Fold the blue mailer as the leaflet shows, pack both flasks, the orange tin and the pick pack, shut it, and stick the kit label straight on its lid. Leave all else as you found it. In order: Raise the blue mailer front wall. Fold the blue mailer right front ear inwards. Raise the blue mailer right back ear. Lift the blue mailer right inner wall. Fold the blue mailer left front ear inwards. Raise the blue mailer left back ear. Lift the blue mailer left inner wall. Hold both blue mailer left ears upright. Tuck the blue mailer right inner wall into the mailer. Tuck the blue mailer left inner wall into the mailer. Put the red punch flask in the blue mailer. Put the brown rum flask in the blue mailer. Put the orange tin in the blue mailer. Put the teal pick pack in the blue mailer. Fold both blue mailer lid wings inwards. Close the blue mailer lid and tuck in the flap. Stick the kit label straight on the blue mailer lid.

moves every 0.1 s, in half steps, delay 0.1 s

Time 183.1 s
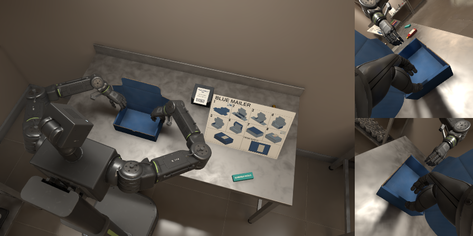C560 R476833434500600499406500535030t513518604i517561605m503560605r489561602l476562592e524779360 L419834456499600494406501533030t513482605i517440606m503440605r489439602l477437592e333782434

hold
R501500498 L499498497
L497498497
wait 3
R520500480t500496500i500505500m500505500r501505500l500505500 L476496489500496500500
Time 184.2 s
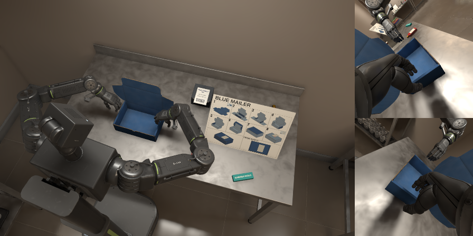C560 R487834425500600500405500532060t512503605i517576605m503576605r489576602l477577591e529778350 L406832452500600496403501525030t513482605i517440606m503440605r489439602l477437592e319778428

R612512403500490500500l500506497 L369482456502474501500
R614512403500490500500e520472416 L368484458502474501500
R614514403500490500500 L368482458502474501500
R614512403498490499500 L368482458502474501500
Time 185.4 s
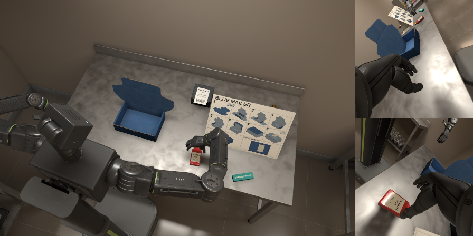C560 R527839393499600499402500521074t512496605i517583605m503582605r490583602l478580590e534770324 L351825434501600500401501486030t513482605i517440606m503440605r489439602l477437592e286744385

hold
hold
L499498497
hold
R498502499
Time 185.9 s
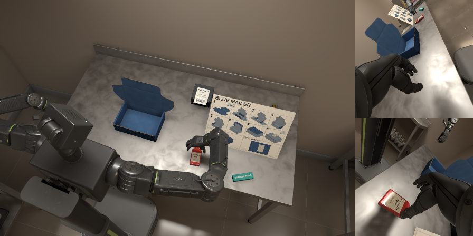C560 R527839393500600499402500521074t512496605i517583605m503582605r490583602l478580590e534770324 L350825434500600500401500486030t513482605i517440606m503440605r489439602l477437592e286743384

R501516498
R503536497
R503558497
R506572496
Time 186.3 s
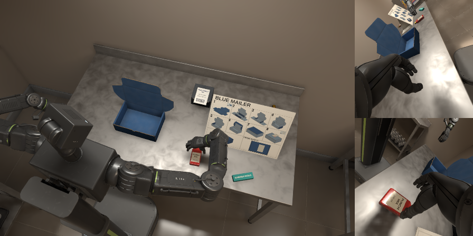C560 R527844393499600499402500521074t512496605i517583605m503582605r490583602l478580590e533772325 L350825434500600500401500486030t513482605i517440606m503440605r489439602l477437592e286743384

R503572497
R503562497e494522521
R501552498
R501546498
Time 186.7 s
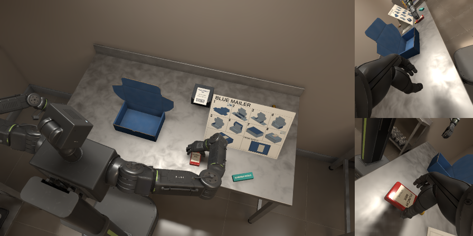C560 R528855392499600499402500521074t512496605i517583605m503582605r490583602l478580590e532777329 L350825434500600500401500486030t513482605i517440606m503440605r489439602l477437592e286743384

R499538497
R499530497
hold
R499508497
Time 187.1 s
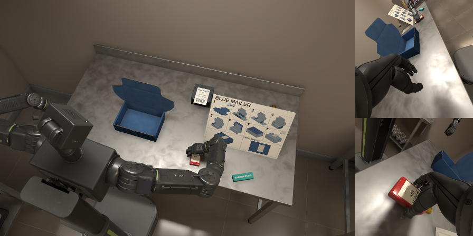C560 R528861392499600499402500521074t512496605i517583605m503582605r490583602l478580590e531780331 L350825434500600500401500486030t513482605i517440606m503440605r489439602l477437592e286743384

hold
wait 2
Rt500502500i500496500m500497500r500497500l499496502
Rt500505500i500494500m500495500r500495500l499494502
Ri500494500m500495500r500495500
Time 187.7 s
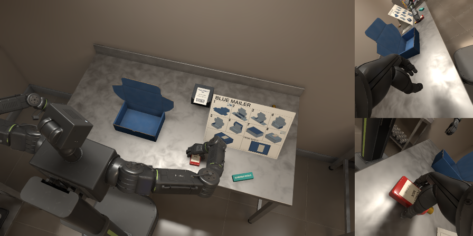C560 R528861392500600499402500521068t513498605i517579605m503580605r490580602l477576591e531780331 L350825434500600500401500486030t513482605i517440606m503440605r489439602l477437592e286743384

Rt500504500i500494500m500495500r500495500l500495500
Rt500504500i500494500m500495500r500495500l500495500
Rt500504500i500494500m500495500r500495500l500495500
Rt500504500i500494500m500495500r500495500l500495500
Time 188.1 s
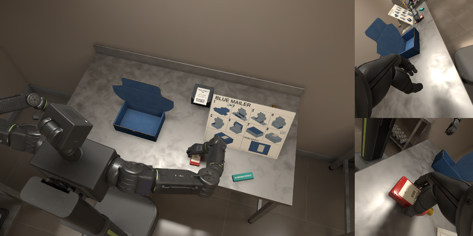C560 R528861392500600499402500521056t513503605i517571605m503573605r490574602l477570592e531780331 L350825434500600500401500486030t513482605i517440606m503440605r489439602l477437592e286743384

Rt500504500i500495500m500495500r500495500l500495500
Rt500499500i501500500m500495500r500495500l501500500
Rm500495500r500495500l500501500
Rt500501500i500499500m500500499r500495500l500499500
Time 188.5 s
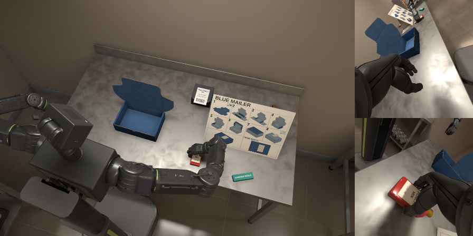C560 R528861392500600499402500521054t513502605i518570605m503568605r490568602l477568592e531780331 L350825434500600500401500486030t513482605i517440606m503440605r489439602l477437592e286743384

Rt500511500i500495500m500499500l500499500
Rt501521499i499490499m500497499r500499500l500499500
Rt501526498i500488499m500494499r500497500l500498500
Rt500524498r500496499
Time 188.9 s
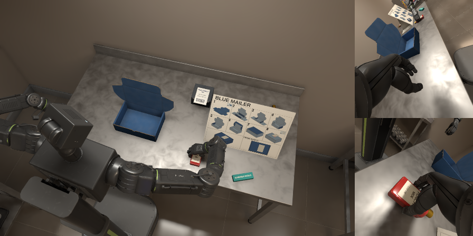C560 R528861392500600499402500521051t514504605i518568605m503568605r490567602l477567592e531780331 L350825434500600500401500486030t513482605i517440606m503440605r489439602l477437592e286743384

Rt500524497i500487498m500492499
hold
Rm500493499
Rl500498500
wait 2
R500478500
R500456500
R500426500
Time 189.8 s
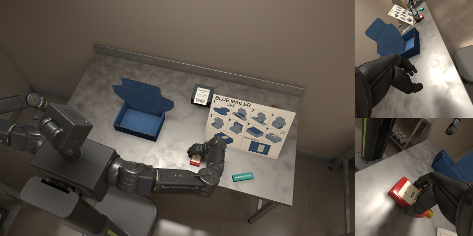C560 R528860392500600499402500521050t514504605i518568605m503567605r489566602l476565592e532779330 L350825434500600500401500486030t513482605i517440606m503440605r489439602l477437592e286743384

R496406499
R488394504t498525497l501498500
R473394509
R442412526
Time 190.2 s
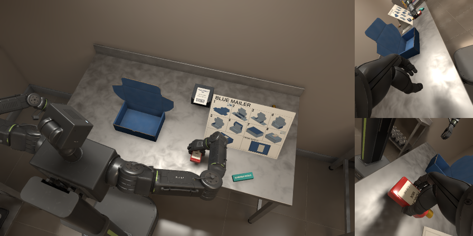C560 R527844393500600499402500521050t513504605i518568605m503567605r489566602l477565592e533772325 L350825434500600500401500486030t513482605i517440606m503440605r489439602l477437592e286743384

R409432539500502500500
R381458552e501500526
R368472558502504501500e499508542
R363484561501504503500
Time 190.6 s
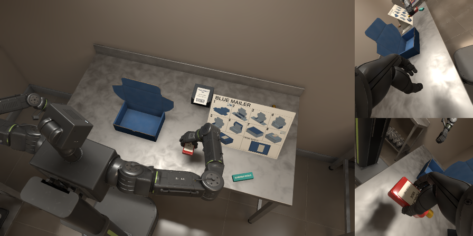C560 R512834400501600499403501522050t513504605i518568605m503567605r489566602l477565591e534771328 L350825434500600500401500486030t513482605i517440606m503440605r489439602l477437592e286743384

R361486560501504503500
R361486560
R361486560502504501500
R360486562e476526594
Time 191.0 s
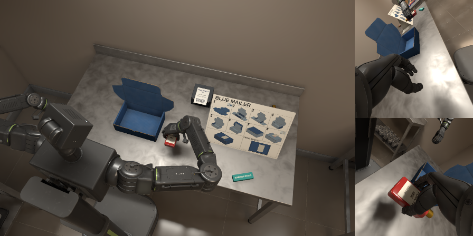C560 R488831410500600499403501524050t513504605i518568605m503567605r489566602l477565591e532775340 L350825434500600500401500486030t513482605i517440606m503440605r489439602l477437592e286743384

R360486562502504501500e470524600
R358486561501504503500e462522605
R361488560e452522608
R363490565502504501500
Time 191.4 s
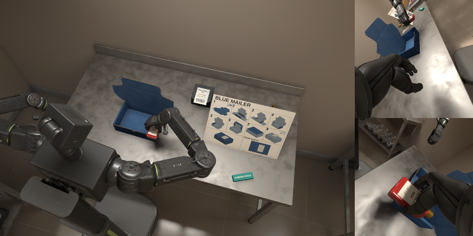C560 R465829420500600499404501526050t513504605i518568605m503567605r489566602l477565591e526779357 L350825434500600500401500486030t513482605i517440606m503440605r489439602l477437592e286743384

R370498572502504501500
R389514589502506501500
R414532603502506501500
R442540600502506501500
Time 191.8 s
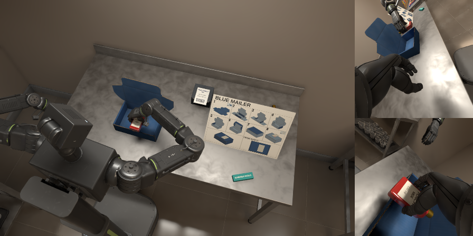C560 R443830434500600499404500529050t513504605i518568605m503567605r489566602l477565591e512783376 L350825434500600500401500486030t513482605i517440606m503440605r489439602l477437592e286743384

R463540582
R481526551
R492512523t498525497m501493498l499498500
hold
